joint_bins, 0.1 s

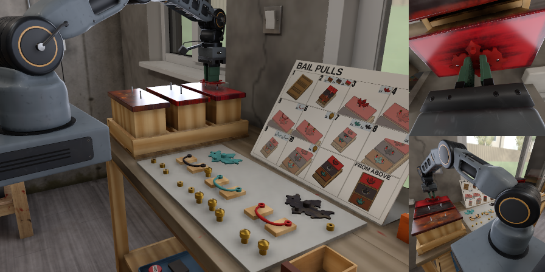R joints -14 58 53 0 69 21, 653 152 185, 0 0 -100, 12 99 0, 15. Torso joints 581. Base. Camera -81 -795 376, 56 76 -32, 80 -60 0

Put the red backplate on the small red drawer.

128 129 127 128 128 128 0 128 128 128 128
